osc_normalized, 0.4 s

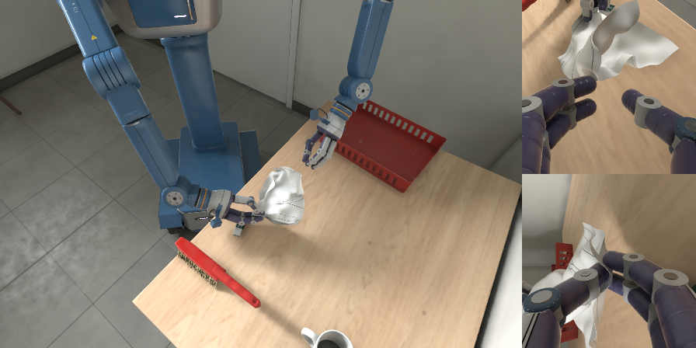R 575 187 55, 21 90 -38, 18 -41 -89, 0, tips 0 -6 146, 12 3 146, -12 3 148. L 458 355 127, 46 -58 -67, -88 -18 -44, 22, tips 0 20 145, 12 -19 147, -12 -19 147. Camera 996 153 799, -60 6 -80, 13 99 -2

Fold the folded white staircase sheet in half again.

[0.000, 0.000, 0.000, 0.000, 0.000, 0.000, 1.00, 0.000, 0.000, 0.000, 0.000, 0.000, 0.000, 0.000, 0.000, 0.000, -0.015, -0.045, -0.030, -0.197, 0.066, 0.391, 0.65, 0.000, 0.000, 0.000, 0.000, 0.000, 0.000, 0.000, 0.000, 0.000]
